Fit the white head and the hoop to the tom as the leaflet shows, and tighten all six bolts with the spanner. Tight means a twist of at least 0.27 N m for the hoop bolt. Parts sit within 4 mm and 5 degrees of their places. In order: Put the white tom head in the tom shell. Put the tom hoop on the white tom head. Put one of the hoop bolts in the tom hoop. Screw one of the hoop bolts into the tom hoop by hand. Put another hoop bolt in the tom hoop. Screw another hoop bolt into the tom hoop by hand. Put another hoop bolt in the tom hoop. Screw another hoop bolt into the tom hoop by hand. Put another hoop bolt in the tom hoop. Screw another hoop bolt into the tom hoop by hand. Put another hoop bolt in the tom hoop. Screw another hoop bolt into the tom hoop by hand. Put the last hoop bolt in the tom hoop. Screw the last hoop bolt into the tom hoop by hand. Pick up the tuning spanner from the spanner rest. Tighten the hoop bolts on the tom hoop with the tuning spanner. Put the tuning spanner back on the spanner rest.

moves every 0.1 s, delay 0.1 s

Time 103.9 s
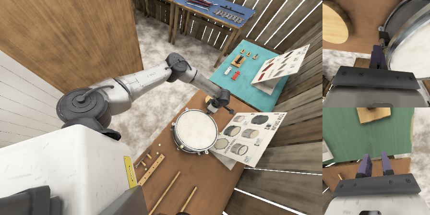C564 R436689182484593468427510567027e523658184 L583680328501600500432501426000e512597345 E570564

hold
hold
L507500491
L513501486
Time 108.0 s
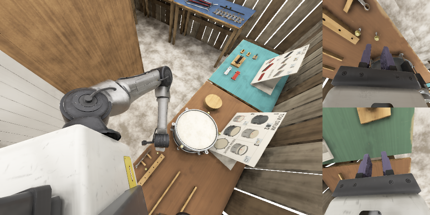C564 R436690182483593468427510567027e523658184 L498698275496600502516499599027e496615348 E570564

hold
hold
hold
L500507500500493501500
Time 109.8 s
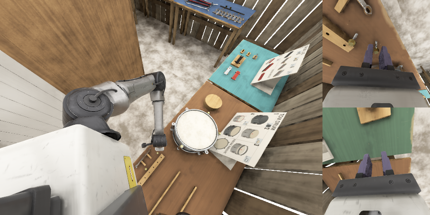C564 R436689182483593468427510567027e523658184 L497710276498600500501500600014e490623347 E570564

hold
hold
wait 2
L500491500
L500481500
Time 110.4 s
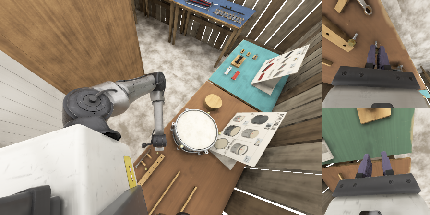C564 R436689182483593468427510567027e523658184 L497709276498600500501500600008e490623347 E570564

L500475501
L501472501
L505466504500499505500
L511461509500498512500
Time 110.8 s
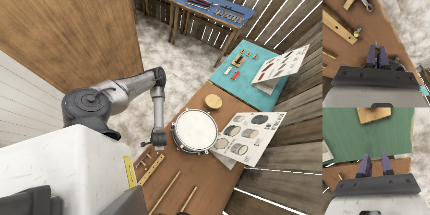C564 R436689182483593468427510567027e523658184 L497698276498600500500501600008e490618350 E570564

L519458516500498520500e505472513
L523457520499497526500e499477512
L526454522498496528500e506473509
L529451524499496528500e514470505
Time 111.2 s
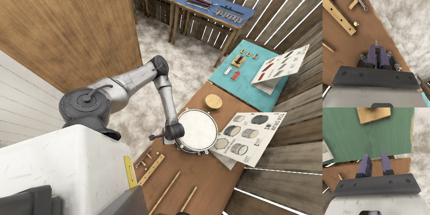C564 R436689182483593468427510567027e523658184 L505680284467594498496501600008e492607355 E570564

L531450528500495522500
L531453533501494513500
L531464542503493497500
L531476551506492480500
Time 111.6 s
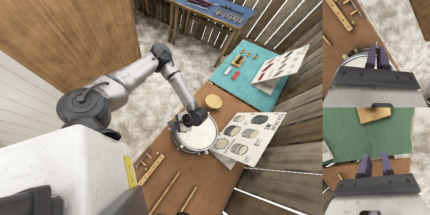C564 R436689182484593468427510567027e523658184 L518659297445584494488499599008e495594358 E570564

L533492555507492472500
L537505555506493473500
L538513550504494477500
L536517544503495482500e486499505
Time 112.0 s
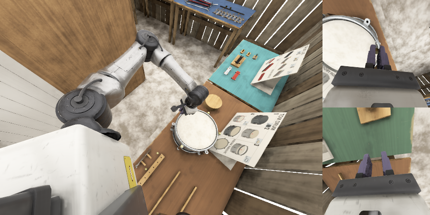C564 R436689182484593468427510567027e523658184 L533657320480598498476497597008e481586367 E570564

L529518534502496487500
L522518524501497490500
L512519514
L505518505
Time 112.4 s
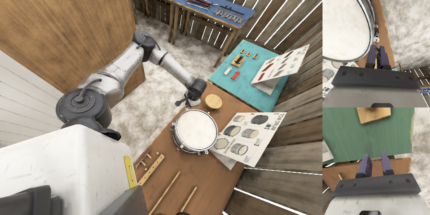C564 R436689182483593468427510567027e523658184 L544664333498600499470500596008e477587368 E570564

L502512501501500499500
L500505500
hold
hold
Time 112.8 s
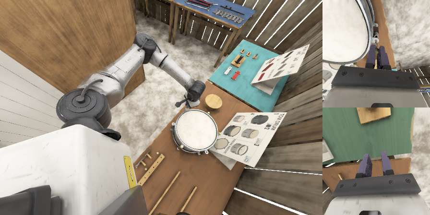C564 R436689182483593468427510567027e523658184 L545668334499600500470500596008e478589367 E570564

hold
L500501500
L501502500
L501504499
L501504499
L500504501
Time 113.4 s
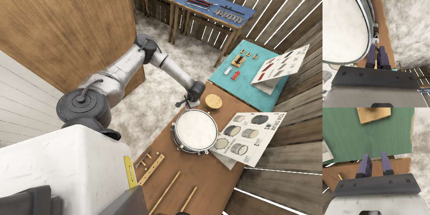C564 R436689182484593468427510567027e523658184 L545669334499600500470500596008e478589367 E570564

L500505502
L500505501
L501505500
L500505500
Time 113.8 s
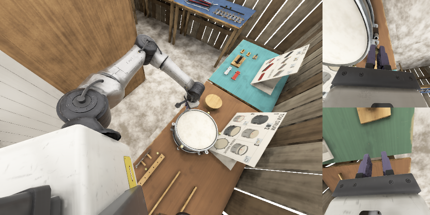C564 R436689182483593468427510567027e523658184 L545671334499600500470500596008e479590367 E570564

L500505499
L500505499
L500505500
L500505501
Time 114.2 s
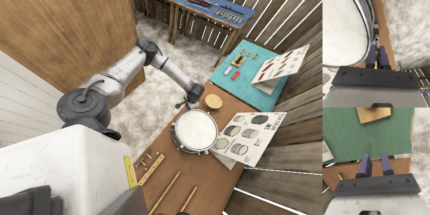C564 R436689182484593468427510567027e523658184 L545673334499600500470500596008e479591366 E570564

L500505500
L500505500
L500505500500500500514
L500503500500500500509
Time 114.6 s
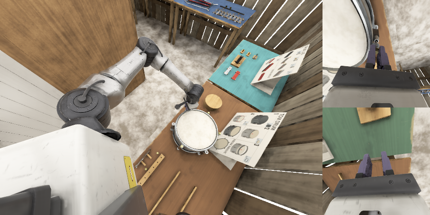C564 R436689182483593468427510567027e523658184 L545676334499600500470500596008e479592366 E570564

hold
hold
L500500500
hold
